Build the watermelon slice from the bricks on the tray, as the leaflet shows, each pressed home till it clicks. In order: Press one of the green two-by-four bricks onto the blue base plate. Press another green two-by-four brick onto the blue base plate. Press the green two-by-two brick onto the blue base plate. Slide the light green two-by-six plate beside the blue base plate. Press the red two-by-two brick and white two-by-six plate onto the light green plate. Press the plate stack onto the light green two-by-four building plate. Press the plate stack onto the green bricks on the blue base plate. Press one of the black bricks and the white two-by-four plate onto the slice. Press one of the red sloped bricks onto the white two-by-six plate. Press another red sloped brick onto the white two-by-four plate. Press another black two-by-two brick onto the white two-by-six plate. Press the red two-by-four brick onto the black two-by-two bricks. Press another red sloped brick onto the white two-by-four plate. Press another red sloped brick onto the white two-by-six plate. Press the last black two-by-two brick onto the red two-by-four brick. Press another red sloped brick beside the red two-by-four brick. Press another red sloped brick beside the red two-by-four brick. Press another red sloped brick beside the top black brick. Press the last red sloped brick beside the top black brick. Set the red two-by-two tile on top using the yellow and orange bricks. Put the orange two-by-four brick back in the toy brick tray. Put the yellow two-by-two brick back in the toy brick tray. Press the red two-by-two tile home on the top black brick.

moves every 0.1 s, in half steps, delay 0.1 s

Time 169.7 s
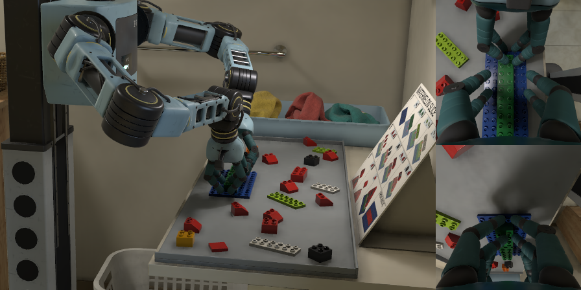C515 R506631653507594534401502516007t519488631i519512631m481513631r481492628e461574570 L510626670491588453401498515055t518536631i519464631m481464631r481536631e501564771

L505488489539500491500
L503490492533500492500
L503492494524500495500
L501496496514500496500
hold
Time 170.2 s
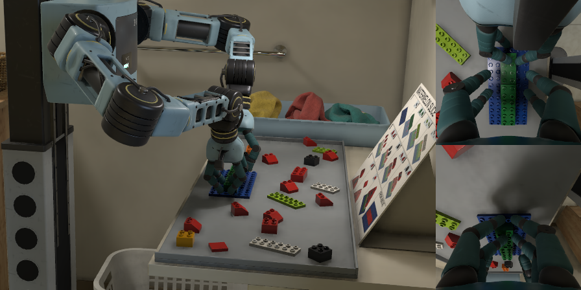C515 R506631653507594534401502516007t519488631i519512631m481513631r481492629e461573570 L511624669496596474401500514055t518536631i519464631m481464631r481536631e507557758

hold
hold
hold
L498498502492500501500t500488500i500512500m500512500r500488500
L498498502484500504500
L499498504478500505500t500488500i500512500m500512500r500488500
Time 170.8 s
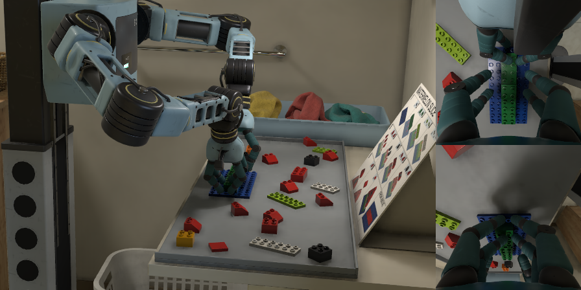C515 R506631653507594534401502516007t519488631i519512631m481513631r481492628e461573570 L511624668496596474401500515047t518531631i519468631m481468631r481532631e507556757

L501498506474500503500t500488500i500512500m500512500r500488500
L499500504478500503500t500488500i500512500m500512500r500488500
L499502504486500502500t500488500i500512500m500512500r500488500
L498506502t500496499i500506499m500506499r500494499
L500508500496500501500t500488495i500519492m500519492r500481492
